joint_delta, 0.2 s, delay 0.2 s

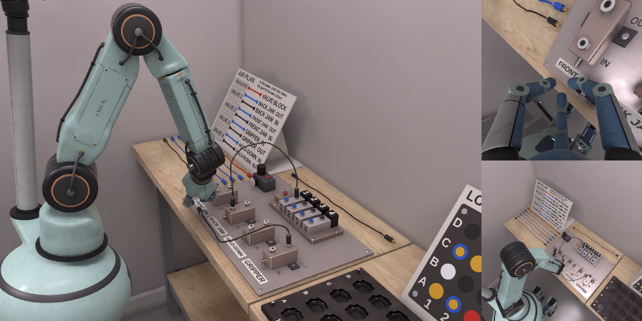R joints 19 15 140 71 44 16, 319 43 49, 19 59 -79, -11 -78 -61, 22, tips 0 -19 147, 16 10 146, -16 9 146. Torso joints 255. Camera -279 -1015 755, 53 73 -44, 81 -59 -2

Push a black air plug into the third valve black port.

R546565486538555489500t500500500i500500500m500500500
